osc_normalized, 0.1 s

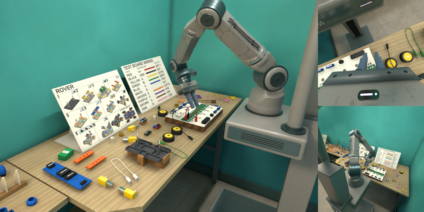R 373 68 138, -56 18 -81, 33 95 -2, 21. Base. Camera -73 1168 609, 47 -80 -38, -85 -52 2

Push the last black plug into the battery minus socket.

[-0.012, 0.050, -0.016, 0.005, 0.015, 0.000, 0.61, 0.000, 0.000, 0.000]
